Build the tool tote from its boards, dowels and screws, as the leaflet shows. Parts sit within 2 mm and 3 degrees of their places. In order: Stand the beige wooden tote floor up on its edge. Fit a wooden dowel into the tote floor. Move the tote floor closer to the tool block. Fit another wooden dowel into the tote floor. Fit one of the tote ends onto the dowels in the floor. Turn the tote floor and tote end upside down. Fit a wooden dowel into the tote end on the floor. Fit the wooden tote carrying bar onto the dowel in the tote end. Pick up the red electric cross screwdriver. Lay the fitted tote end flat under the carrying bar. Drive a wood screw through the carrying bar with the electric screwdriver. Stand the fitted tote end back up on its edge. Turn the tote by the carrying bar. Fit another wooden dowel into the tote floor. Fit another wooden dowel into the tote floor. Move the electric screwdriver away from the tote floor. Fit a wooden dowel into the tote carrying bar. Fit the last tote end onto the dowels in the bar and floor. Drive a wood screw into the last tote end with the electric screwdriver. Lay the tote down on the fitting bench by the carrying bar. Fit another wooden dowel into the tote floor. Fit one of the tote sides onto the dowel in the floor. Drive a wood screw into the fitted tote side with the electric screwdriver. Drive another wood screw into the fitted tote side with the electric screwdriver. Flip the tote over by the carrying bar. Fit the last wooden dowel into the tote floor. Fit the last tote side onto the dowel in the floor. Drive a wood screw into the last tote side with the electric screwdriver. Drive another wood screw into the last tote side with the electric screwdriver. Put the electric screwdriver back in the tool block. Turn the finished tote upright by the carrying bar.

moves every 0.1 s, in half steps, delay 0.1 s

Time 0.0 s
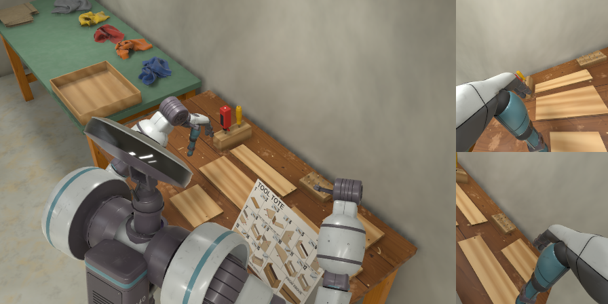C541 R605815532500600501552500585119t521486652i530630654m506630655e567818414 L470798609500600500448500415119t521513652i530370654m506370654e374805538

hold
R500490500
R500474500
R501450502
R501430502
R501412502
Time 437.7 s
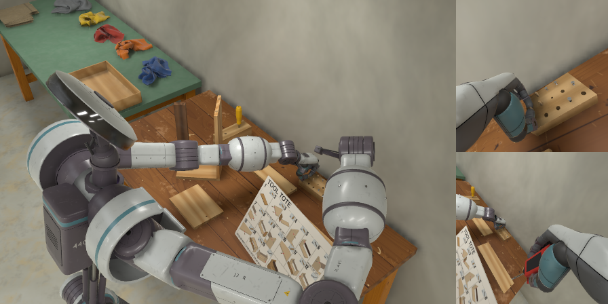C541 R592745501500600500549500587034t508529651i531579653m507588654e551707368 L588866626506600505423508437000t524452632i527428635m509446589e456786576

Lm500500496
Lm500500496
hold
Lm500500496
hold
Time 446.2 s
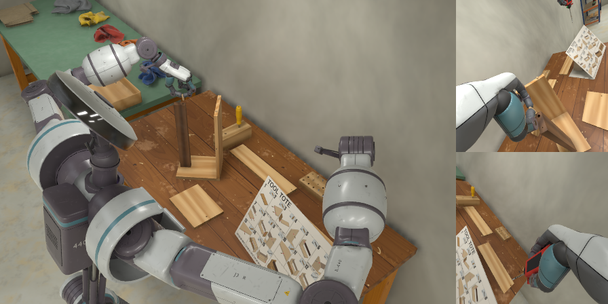C541 R592745501500600500549500587034t507529651i529580653m506588654e551707368 L451771652507600499401507508000t525452632i528429635m509445579e322744611

hold
L497506500
L496514499
L494518498
L496516499
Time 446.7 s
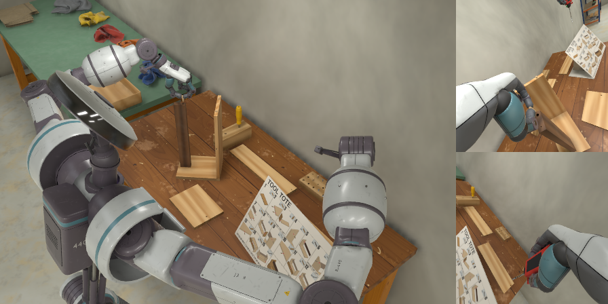C541 R592745501500600500549500587034t507529651i529580653m506588654e551707368 L451773652507600499401507508000t525452632i528429635m509445579e322744611

L497514500
L497514500
Rt512547483 L499514502
L500512500
L500508500
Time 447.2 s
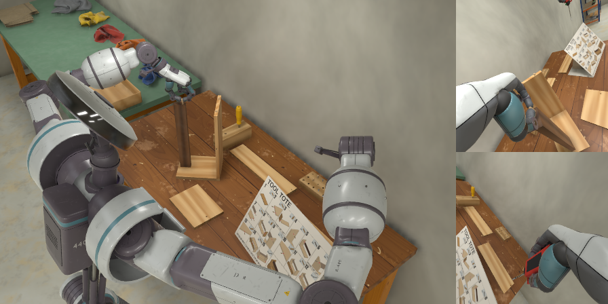C541 R592745501500600500549500587034t507529651i529580653m506588654e551707368 L450777652507600499401507508000t525452632i528428635m509445579e320744610

hold
hold
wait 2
L500500500
hold
hold
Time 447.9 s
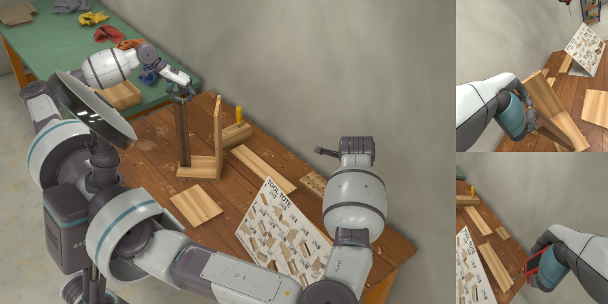C541 R592746501500600500549500587034t507529651i529580653m506588654e551707368 L450777652507600499401507508000t525452632i528428634m509445579e321744610

hold
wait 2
Rt511547483m501481494
hold
Lt500497499i500503499
Lt500499500i500501500
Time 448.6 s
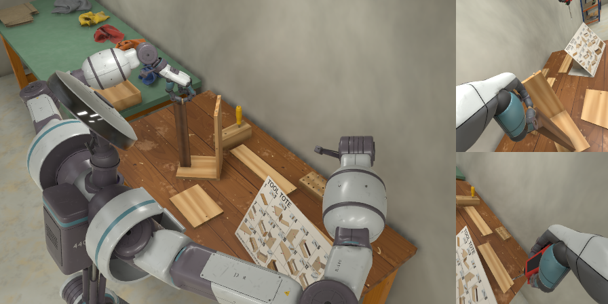C541 R592745501500600500549500587034t505529651i529580653m506588655e551707368 L450777652507600499401507508000t525452632i528428634m509445579e321744610

Lt500501500i500499500
hold
Lt500501500i500499500
Lt500501500i500499500
Lt501503500i500497500
hold
Lt500503500m500500501
Lt499503500i499500500m500501507
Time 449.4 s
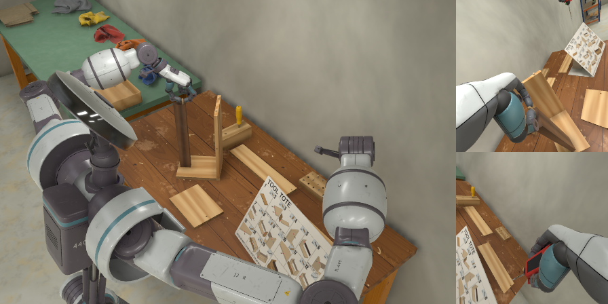C541 R592745501500600500549500587034t505529651i529580653m506588655e551707368 L450777652507600499401507508000t526455632i527424635m509445579e321744610

Lm500502509
Lt499502501m500502509
Lm500500507
Lm500499505
hold
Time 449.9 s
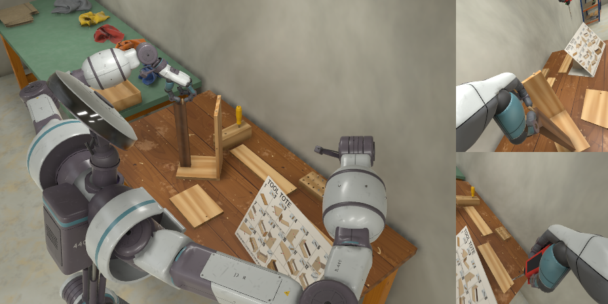C541 R592745501500600500549500587034t505529651i529580653m506588655e551707368 L450777652507600499401507508003t525459633i527424635m509447590e321744610

L500496500
L498486499
L498474499m500500501
L498468499
L498470499
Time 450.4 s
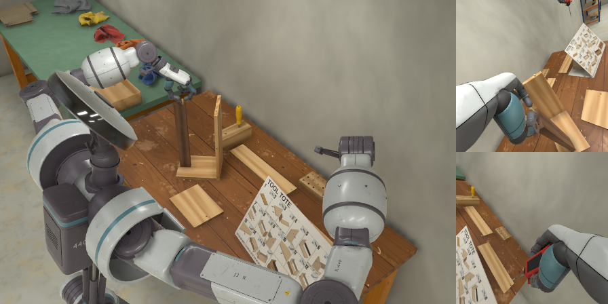C541 R592745501500600500549500587034t505529651i529580653m506588655e551707368 L450775652507600499401507508003t524459633i527424635m509446592e321744611

L498482499
hold
hold
Lt500498500i500501501
Lt500495500i501504501
L500500500
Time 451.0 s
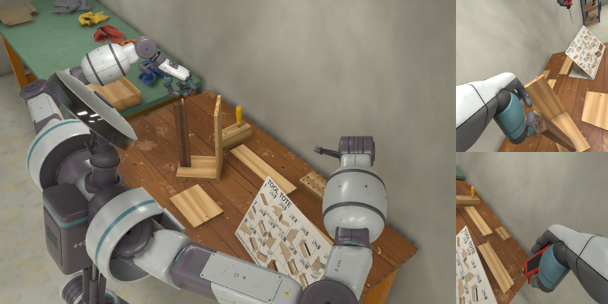C541 R592745501500600500549500587034t505529651i529580653m506588655e551707368 L450771652507600499401507508003t524458633i527424635m509446593e321743611

Lt500496500i501505500
Lt499497500i500506500
Lt500497500
Lt500497500i500505500
Lt500496500
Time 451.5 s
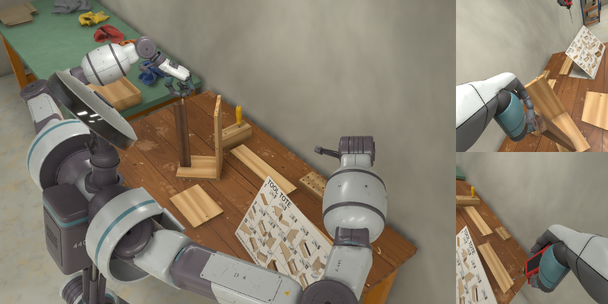C541 R592745501500600500549500587034t505529651i529580653m506588655e551707368 L450771652507600499401507508000t524452634i527432636m509446593e321743611

Lt501497498i501504498m500500499
Rt514546484m500480493 Lt502487493i503513492m500500497
Lt501492495i502510494m500501496
Lt500496498i501505498m500500496
Lt500499499i501502499m500500496
L500500500i501501499m500500496
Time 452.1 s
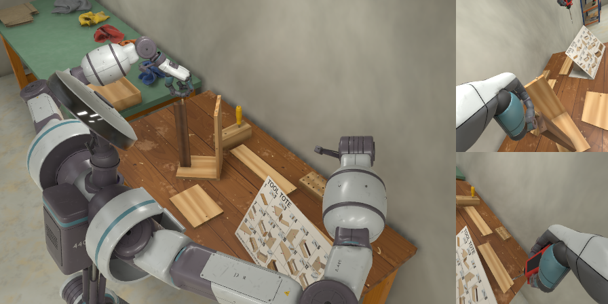C541 R592745501500600500549500587034t506529651i529580653m506588655e551707368 L450771652507600499401507508000t524450633i528435635m509446589e321743611

L506502499500500503500t500500499m500500496
L510506497501500508500t500499499i500501499
L514508498500500510500
L513508500501500508500m500499500
L508514499501500506500
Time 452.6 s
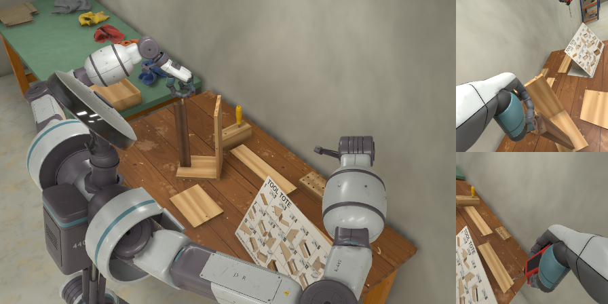C541 R592745501500600500549500587034t506529651i529580653m506588655e551707368 L452772651503600500400503508000t524451633i528434635m509446584e325746612

L503516500m500500501
L498518499
L498522499t501493497i501507496m500500501
L500526500t503484491i504516489
L502530501t505476485i506524482m500500498
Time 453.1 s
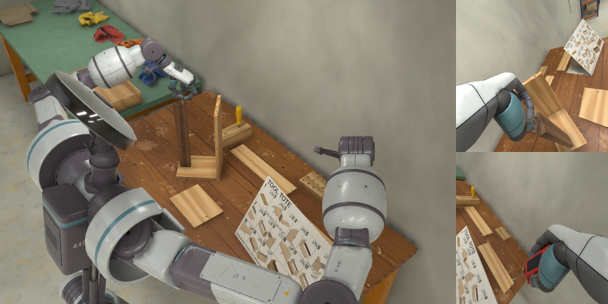C541 R592745501500600500549500587034t506529651i529580653m506588655e551707368 L453775651501600500400501508000t523450631i528435635m509446585e327748613

L502534501t505476484i506523482m500500496
L502536501i506521484
L502540501t506477485m500500497
L503546502t505479487i506519486m500500496
L503550502t505478485i506520484
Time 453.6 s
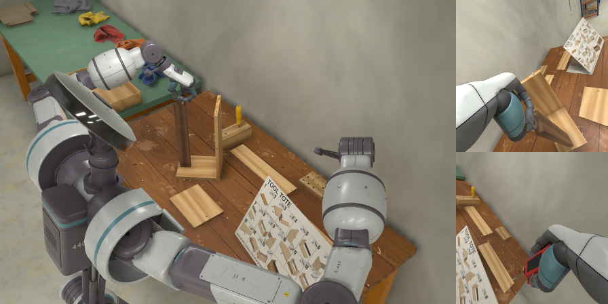C541 R592746500500600500549500587034t506529651i529580653m506588655e551707368 L452777651501600500400501508000t523449630i528436633m509445581e326749612

L503554502t505479485i506519485m500499497
Rt512547483 L503556502t505479486i506518486
L503556502t505480487i506518487m500499500
L503554502499502502500t505480488i506517488
Li506517489
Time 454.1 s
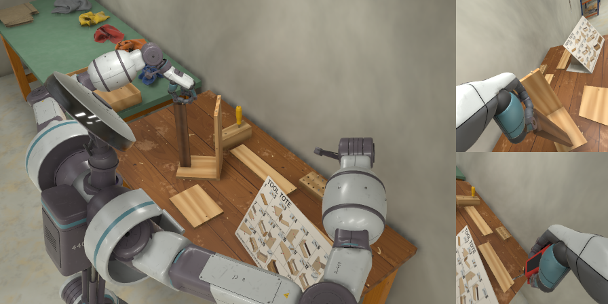C541 R592746500500600500549500587034t506529651i529580653m506588655e551707368 L452780651501600501400501508000t523450627i529436630m509444578e326749612

Lt505481490
Lt504481490
Li505516490
Li506516491
L502530501t503485493i505513493m500500502
L504498501t501497500i502501501m500501506
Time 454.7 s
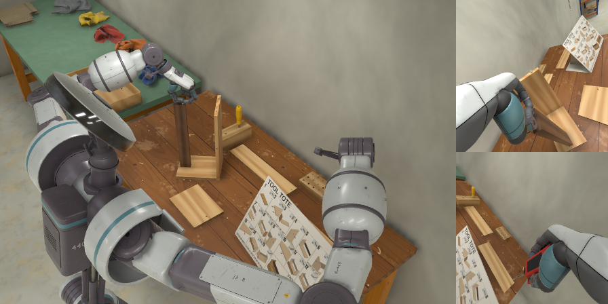C541 R592746500500600500549500587034t505529651i529580653m506588655e551707368 L452780651500600501400500508000t524450626i529435629m509444578e327750613

L503464502t500512505i500486506m500503510
L502432501t499518506i499480507m500501509
L497428498m499500508
L498464493t500508503i499492502m499499506
Lt501500500i499500500
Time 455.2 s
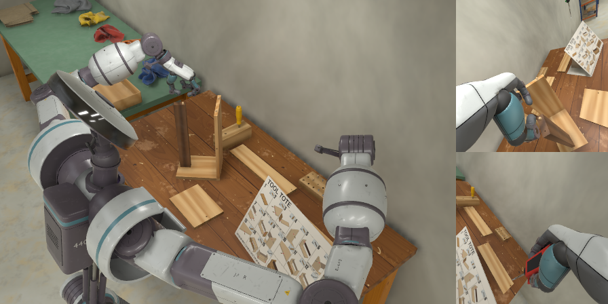C541 R592745501500600500549500587034t505529651i529580653m506588655e551707368 L453769651500600500400500509015t523467632i528417636m509446590e328748614

Lt501497499i499503499m500500502
Lt500497500i499503499
Lt500497501i499503500
hold
L498502499t500498501i500502500
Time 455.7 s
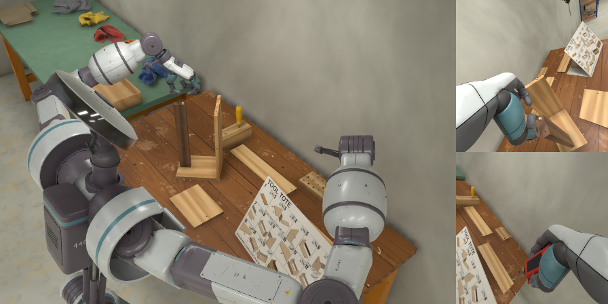C541 R592745501500600500549500587034t505529651i529580653m506588655e551707368 L453769651500600500400500509010t524464633i526420636m508446593e329748614

L498504499
Li500502500
Lt500499500i500501500
Li500501500
hold
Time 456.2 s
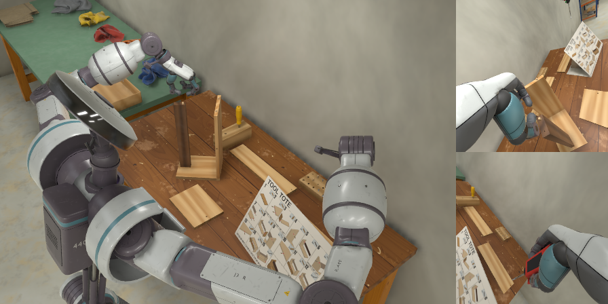C541 R592745501500600500549500587034t505529651i529580653m506588655e551707368 L453769651500600500400500509007t524462633i526422636m508446593e329748614

Lt500506506i498490504m500498505
Lt500531518i498467508m498485527
Lt498562512i498442505m497444546
Lt497572493i504434492m497412536
Lt495552483i506451487m499416514
Lt497527483i505473488
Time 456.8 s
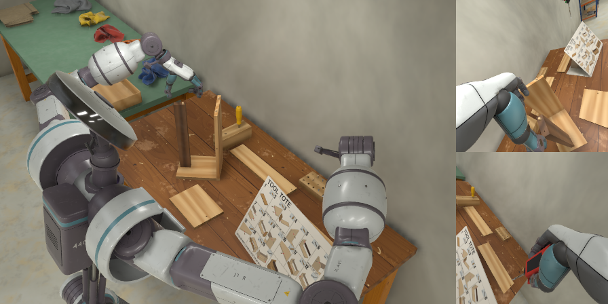C541 R592745501500600500549500587034t505529651i529580653m506588655e551707368 L453769651500600500400500509114t522517649i525367643m505398639e329748614

Lt501509491m501474491
Lt502504495
hold
hold
Le494488501
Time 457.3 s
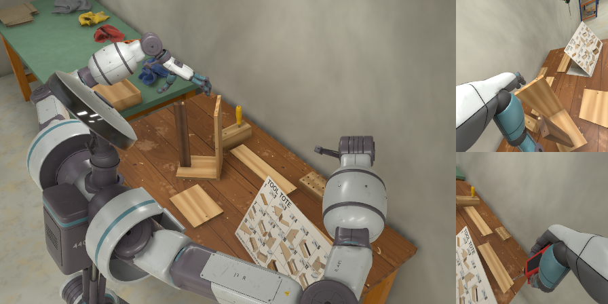C541 R592745501500600500549500587034t505529651i529580653m506588655e551707368 L453769651500600500400500509119t521544630i529340631m506340632e329748614

Le492474501
Le487464500
Le487462500
Le490468500
Le490470500
